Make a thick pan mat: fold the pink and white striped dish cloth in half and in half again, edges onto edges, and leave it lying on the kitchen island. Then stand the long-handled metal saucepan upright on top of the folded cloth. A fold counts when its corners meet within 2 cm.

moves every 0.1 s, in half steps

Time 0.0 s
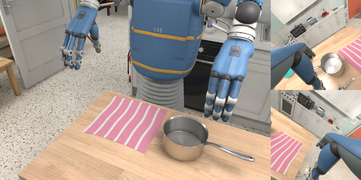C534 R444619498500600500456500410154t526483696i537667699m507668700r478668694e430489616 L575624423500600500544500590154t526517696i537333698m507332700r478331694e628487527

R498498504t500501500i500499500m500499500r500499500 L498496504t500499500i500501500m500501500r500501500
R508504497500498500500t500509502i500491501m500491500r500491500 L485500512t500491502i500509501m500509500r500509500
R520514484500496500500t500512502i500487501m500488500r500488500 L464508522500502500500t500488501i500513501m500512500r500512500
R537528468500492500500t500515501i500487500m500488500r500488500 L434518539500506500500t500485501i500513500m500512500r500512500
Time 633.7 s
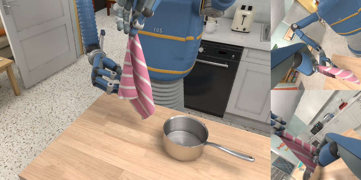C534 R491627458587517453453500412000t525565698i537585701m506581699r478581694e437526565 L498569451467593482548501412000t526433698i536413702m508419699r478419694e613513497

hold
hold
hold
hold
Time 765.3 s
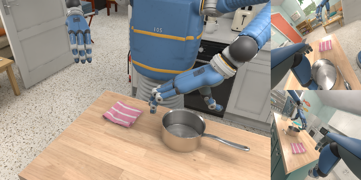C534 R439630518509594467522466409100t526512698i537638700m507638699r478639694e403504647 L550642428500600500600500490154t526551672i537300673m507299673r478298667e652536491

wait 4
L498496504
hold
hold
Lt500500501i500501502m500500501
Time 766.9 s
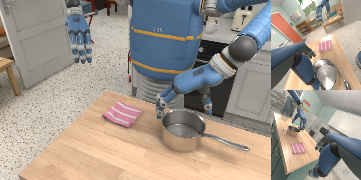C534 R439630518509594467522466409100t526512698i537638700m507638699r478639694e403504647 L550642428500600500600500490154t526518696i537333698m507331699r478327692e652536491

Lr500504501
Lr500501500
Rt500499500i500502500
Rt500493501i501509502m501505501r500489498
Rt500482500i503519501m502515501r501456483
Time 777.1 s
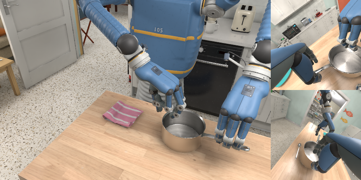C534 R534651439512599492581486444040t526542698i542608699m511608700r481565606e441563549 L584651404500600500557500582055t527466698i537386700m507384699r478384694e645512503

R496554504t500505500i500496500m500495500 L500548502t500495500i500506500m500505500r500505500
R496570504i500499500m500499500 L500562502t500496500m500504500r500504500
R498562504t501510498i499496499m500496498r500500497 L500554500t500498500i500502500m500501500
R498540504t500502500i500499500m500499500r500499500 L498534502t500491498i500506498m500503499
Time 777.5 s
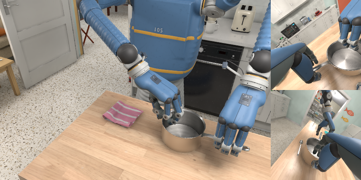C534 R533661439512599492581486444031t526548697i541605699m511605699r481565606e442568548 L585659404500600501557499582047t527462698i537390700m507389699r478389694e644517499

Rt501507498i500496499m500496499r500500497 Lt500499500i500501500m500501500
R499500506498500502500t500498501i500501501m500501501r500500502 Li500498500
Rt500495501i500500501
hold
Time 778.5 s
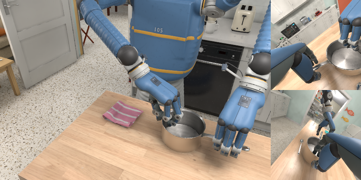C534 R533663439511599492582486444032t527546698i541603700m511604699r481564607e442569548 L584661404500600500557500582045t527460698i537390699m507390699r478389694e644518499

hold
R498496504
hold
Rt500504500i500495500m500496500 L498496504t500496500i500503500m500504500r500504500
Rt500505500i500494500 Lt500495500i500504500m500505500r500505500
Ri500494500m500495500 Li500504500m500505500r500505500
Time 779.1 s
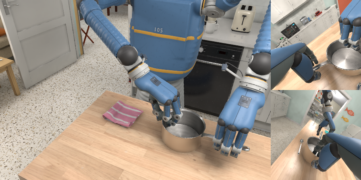C534 R533663439511599492582486444028t527548698i541601700m511602699r481564607e442569548 L584661404500600500557500582041t527458698i537392699m507392699r478391694e644518498

Rt500504500i500494500m500495500 Lt500496500i500504500m500505500r500505500
Rt500504500i500494500m500495500 Lt500496500i500504500m500505500r500505500
Ri500494499m500495500 Li500504500m500505500r500505500
Rt499504500i500493499m500495500 Lt499496500i500504500m500505500r500505500
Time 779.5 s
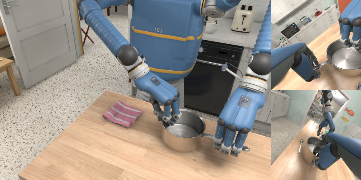C534 R533663439511599492582486444014t527554698i541592700m511595699r481564607e442569548 L584661404500600500557500582029t527453698i537397699m507399699r478399694e644518498

Rt499504500m500495500 Lt499496500i500504500m500505500r500505500
Rt500504500i500501500m500495500 Lt500496500i500504500m500505500r500505500
Rt500504500m500495500 Lt500496500i500504500m500505500r500505500
Rt500504500m501500500 Lt500501500i500504500m500501500r499500500
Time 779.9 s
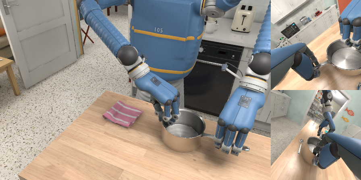C534 R533663439511599492582486444006t526558698i542590700m511590700r481564607e442569548 L584661404500600500557500582021t526450698i537402699m507404700r478404694e644518498

Rt500504500m500501499 Li500504500m500499500r500499500
Rt500500499m500498499 Li500504500
Rt501510497i499495499m499491497r500500498 Li500505500
Rt502521492i498489496m499486494r500500495 Lt500493499i500502499m500502499r500501499
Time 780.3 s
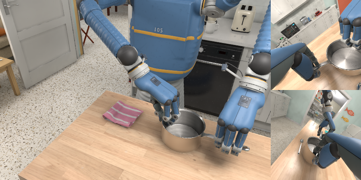C534 R533663439511599492582486444003t527561697i541590699m511590700r481565606e442569548 L584661404500600500557500582020t526451698i537407700m507404700r478403694e644518498

Rt503529489i497486495m499483492 Lt502481495i500508497m500506498r500503499
Ri498488495r500500495 Lt503471491i500514495m500509497r500504499
Rr500500495 Lt503469489i499517493m501509496r500504499
Rt503528489r500501495 Li499518494m501510496r500505498
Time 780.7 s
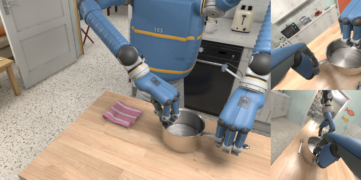C534 R533663439511599492582486444000t527562697i541588699m512588699r482565599e442569548 L584662404500600500557500582000t528432693i537413697m507412697r478407693e644518498

Rr500501496
Rr500501496 Lt502485495i500511496
Rr500501496 Lt502484494i499513495m500501500
Lm500502500
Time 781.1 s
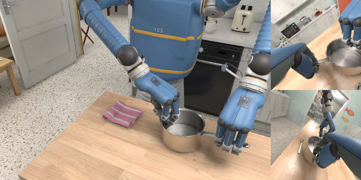C534 R533663439511599492582486444000t527562697i541588699m512588699r481566594e442569548 L584661404500600500557500582000t528431693i537412698m508415696r478409692e644518498

Rt503526490i498490496m498487493r500502497 Lt502484494i499514495
Rt502521493i499492497m498489495r500502497 Lt502483494
Rt502524491i498491496m498487494r500502498 Li500515495
Rt503527490i498489496m498486493 Lm500502500
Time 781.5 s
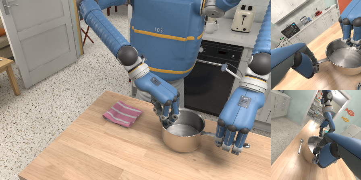C534 R533663439511599492582486444000t527562697i541588699m511588699r481568590e442569548 L584661404500600500557500582000t527431694i537411698m508416696r478409692e644518498

Rt503528489m499485493 Lt502483493i499517494
Ri498488496 Lt502482493i499517494m500503499
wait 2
Lt503481492
R498494504
R498492504 L499492506
L499490506
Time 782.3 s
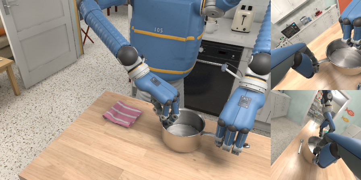C534 R533663439511599492582486444000t527563697i541588699m512588700r481569590e442569548 L584661404500600500556500583000t527431694i537412699m508418696r478409692e644518498

hold
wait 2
R498494504
hold
R498490504
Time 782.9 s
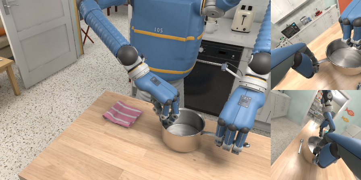C534 R533663439511599492582486444000t527562697i541588699m512588700r481569590e442569548 L584661404500600500556500583000t527431694i537412699m508418696r478409692e644518499

R498482504 L498492504t503480492
R498472504 L498488504
R498464504 L498482504
R499458506 L498476504i499517494
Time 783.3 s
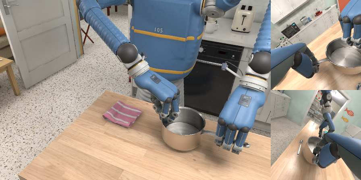C534 R533660439511599492582486444000t527562697i541588699m512588700r481569590e441567549 L584660404500600500556500583000t527431694i537412699m508418696r478409692e644517499

R497452506 L497468506
R495452507 L495464507500502498500
R491456507 L491462509
R491466507 L489468507
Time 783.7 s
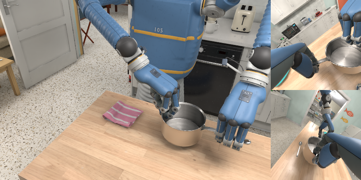C534 R532654440511599492582486444000t527563697i541588699m512588700r481569590e441563550 L584655404500600500557500582000t527431694i537411699m508418696r478409692e644515501

Re506516495
hold
L498494504
hold
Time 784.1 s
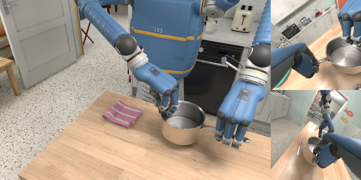C534 R532652440511599492582487444000t527563697i541588699m512588700r481569590e440563550 L583654404501600500557499582000t527431694i537412699m508418696r478409692e643513502

hold
R482490516 L482490516
R461486526 L461486528
R434482543 L434482543
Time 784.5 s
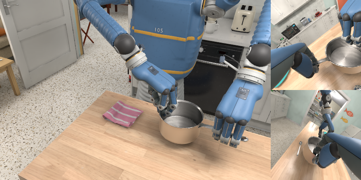C534 R529652442510599491582487444000t527562697i541588699m512588700r481569590e438562551 L580654406500600500557500582000t527431694i536412699m508418696r478409692e641512502

R415480553 L415478555
R404480560 L404480562500502500500
R400484561 L402482565
R402486561e423512550 L402488563
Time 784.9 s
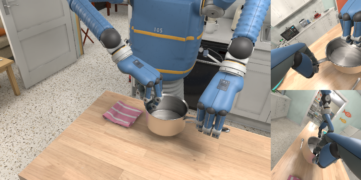C534 R514649450511599490581485444000t527562697i541588699m512588700r481569590e425558559 L566651415500600500557500582000t527431694i536411699m508418696r478409692e629505505

R404492562e425520550 L402492563
R402494563e425522554 L400494563
R400496563e429518556 L398494563t503479491i500516494
R398496563e434514557 L398494565
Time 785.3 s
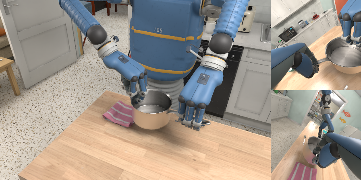C534 R501649459511599490582486444000t527562697i541588699m512588700r481569590e411558570 L552651423500600500557500582000t527431694i537411699m508418696r478409692e614501508

R400496563 L398494565
R400496563 L400496565
R402498563 L398496563
R402502561 L400502563
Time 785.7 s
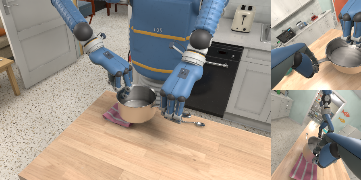C534 R483649469511599490582485444000t527562697i541588699m512588700r481569590e400558581 L535651434500600500557500582000t527430694i537412699m508418696r478409692e598498513

R406508558 L404508560i499516495
R421514551 L419514553
R440518538e471538531 L438516539
R466514526e485530514 L464512524t503482493m500503499
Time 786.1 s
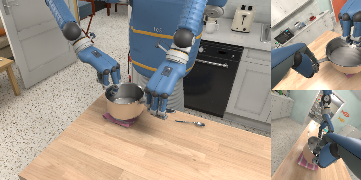C534 R471652477511599490582485444000t527562697i541587699m512588700r481569590e392561591 L522654441501600500557499582000t527430694i538412700m508418696r478409692e583498518

R485506512
hold
Lt503481492
Li498516494
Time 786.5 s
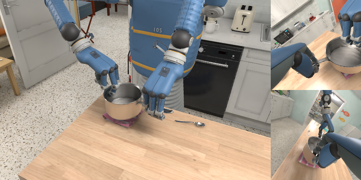C534 R470653477511599491582486444000t527562697i541588699m512588700r481569590e391563593 L521654442500600500557499582000t527430694i538412700m507418696r478409692e581498518

hold
Li499516494
hold
R504498502 L504496500
R504498500500502500500
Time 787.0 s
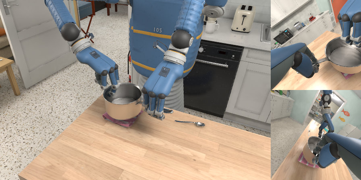C534 R470653477511599491582486444000t527562697i541588699m512588700r481569590e391562593 L521655442500600500557500582000t527430694i537412700m507418696r478409692e581498518

hold
L504496502
hold
hold
R502502502500500500500 L502504500498498502500
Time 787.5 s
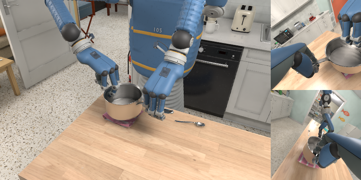C534 R470653477511599491581486444000t527562697i541588699m512588700r481569590e391563592 L521655442500600500557500582000t527430694i537412700m507418696r478409692e581499518

R502510500 L502514498t503480492
R502518498 L502524498
R502524498 L502528500
R502522500 L502524500m500503499
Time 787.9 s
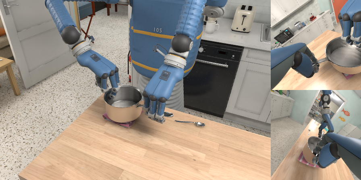C534 R470657476511599492582486444000t527562697i541588699m512588700r481569590e391564591 L521659441499600500556500583000t527430694i537412700m507418696r478409692e580501516

R502520504500500500500 L502520502
R502516504 L502516504
R502512504 L502512502
R500508502 L502510502
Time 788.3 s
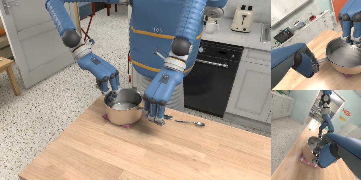C534 R470660477511599492582486444000t527563697i541588699m512588700r481569590e392566591 L521662441499600500556500583000t527430694i537412700m507419696r478409692e579503514

R500506502 L502508502
R500504502
L502500502
hold
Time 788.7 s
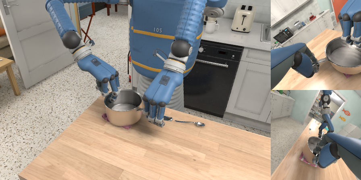C534 R470662476511599492582486444000t527563697i541588699m512588700r481569590e392567591 L521664441499600500556500583000t527430694i537412700m507419696r478409692e579504513

L502496502500500500500
hold
Lt504480492
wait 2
R502498502 L500498502i499517494
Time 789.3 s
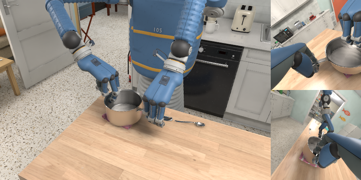C534 R470662476511599492582486444000t527563697i541588699m512588700r481569590e392567591 L521664441500600500556500583000t527429694i537412700m507419696r478409692e578504513

R500500502 L500502502
R500502502
L500502502m501503499
Rt502528489i498489495m498485492 L502500502
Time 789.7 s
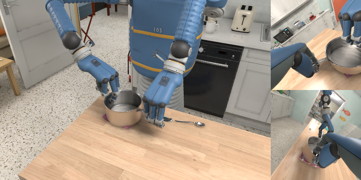C534 R470662476511599492582486444000t527563697i541588699m512588700r481569590e392567590 L521665441500600500556500583000t528430694i538412700m508419697r478409692e578505513

L502498504
R502498502
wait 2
R502500502t501521492i499492497m499488494 L500498502t503484494i499513496
Rt500507498i500497499m499496498 Lt501495498i500504499m500501500
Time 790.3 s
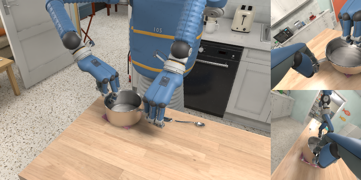C534 R470662476511599492582486444000t527562697i541588699m512588700r481569590e392567590 L521665441499600500556500583000t528430694i538412700m508419697r478409692e578505512

Rt500499500i500501500m500501500 Lt500501500i500499500m500499500r500499500
Rt500498500i500502500m500502500 Lt500502500i500498500m500498500r500497500
Rt500497500i500503500m500503500 Lt500503500i500497500m500496500r500496500
Rt500496500i500504500m500504500 Lt500504500i500496499m500495500r500495500
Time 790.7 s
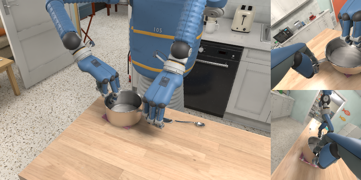C534 R470663476511599492582486444006t527559697i542591699m511591700r481569590e392568590 L521665441499600500556500583000t527433695i538408700m508416697r478405692e578505512

Rt500488500i500513500m500514499r500497507 Lt499517502i499489499m500484502r500487501
Rt500480500i500520500m500521499r500498508 Lt499528503i499482500m500484501r500480502
Rt500482501i500517501m500517500r500498509 Lt499532502i500476500m500480501r500474501
Rr500499509 Lt500523501i500480500m499477501r500484501
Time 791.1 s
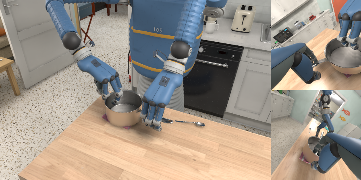C534 R470663476511599492582486444046t526539698i542611699m511612699r482566600e392568590 L521665441499600500556500583049t526464697i537386700m508394698r478380693e578505512

Rr500498508 Lm499481502r500491500
Rr500499505 Lr500499500
Lm500496500r500501500
hold
hold
